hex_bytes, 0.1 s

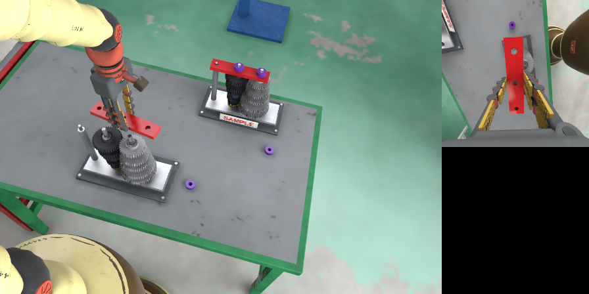R -205 740 548, 1 100 -1, -40 -1 -92, 40. Base. Camera 1007, 6 85 53, 100 -7 0

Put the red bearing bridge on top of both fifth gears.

74E7FF7F77FD805791C5D800800800
